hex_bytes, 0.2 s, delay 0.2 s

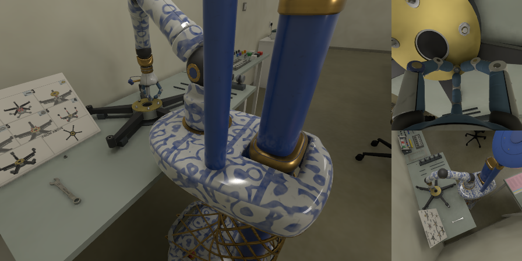R -251 444 963, 0 100 1, 5 -1 100, 18, tips 0 -17 133, 15 8 133, -15 8 132. Base. Camera 1296, -2 56 83, 100 3 0

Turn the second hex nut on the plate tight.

800800800800800800FFF8008637B77657A479488F7B1793800800800
